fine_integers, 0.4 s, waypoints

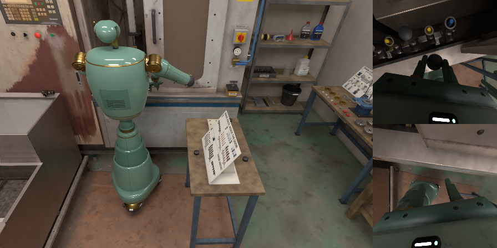R 319 -199 1026, 31 13 -94, 37 -93 0, 50. L 453 -1 1097, 31 -15 -94, -45 -89 -1, 37. Base. Camera -1440 -399 1991, 79 -4 -61, -3 -100 3
31940,-19885,102640,-29781,-5730,-5183,4980,45268,-112,109678,29378,-7078,5255,3680,0,0,0

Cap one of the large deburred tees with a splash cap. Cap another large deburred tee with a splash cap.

31935,-19869,102631,-29785,-5731,-5170,4980,51065,-5600,108857,29296,-7066,5380,18,18,9,4
